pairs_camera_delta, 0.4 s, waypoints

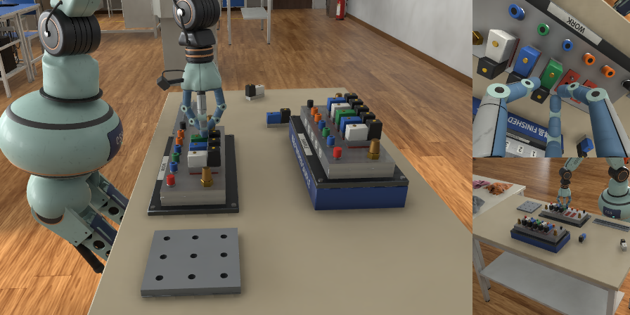R -72 -69 975, 4 92 38, -3 -38 92, 23, tips 0 -27 147, 9 13 142, -9 13 142. Base. Camera 1294, -2 -90 -44

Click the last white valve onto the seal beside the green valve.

position x=+21 y=-54 z=+54 rotation rx=+1.4 ry=+15.0 rz=+6.7 grip=+10 thumb thumb_x=+0 thumb_y=+2 thumb_z=+0 index index_x=+11 index_y=+0 index_z=+4 middle middle_x=-12 middle_y=+0 middle_z=+4 | base forward=+0 left=+0 turn_left=+0.0
